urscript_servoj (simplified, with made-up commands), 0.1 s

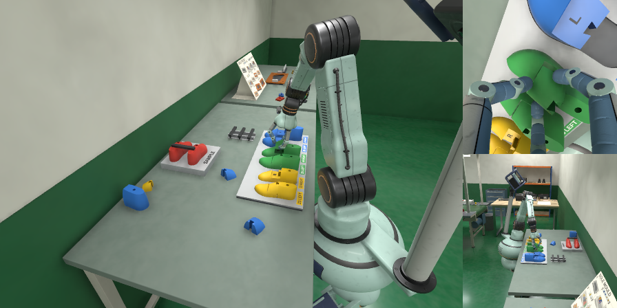R joints 102 13 121 29 48 93, -50 -411 77, 14 -11 -98, -81 56 -18, 36, tips 0 -19 144, 28 11 146, -27 11 146. Torso joints 120. Base. Camera 425 396 598, -25 -81 -54, -95 30 -1
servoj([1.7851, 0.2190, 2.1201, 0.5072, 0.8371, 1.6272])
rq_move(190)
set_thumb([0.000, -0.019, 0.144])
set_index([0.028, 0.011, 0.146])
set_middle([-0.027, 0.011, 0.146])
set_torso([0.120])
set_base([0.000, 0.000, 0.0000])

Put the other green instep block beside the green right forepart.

servoj([1.7833, 0.2257, 2.1295, 0.5149, 0.8219, 1.6185])
rq_move(217)
set_thumb([0.000, -0.017, 0.143])
set_index([0.009, 0.007, 0.140])
set_middle([-0.009, 0.007, 0.140])
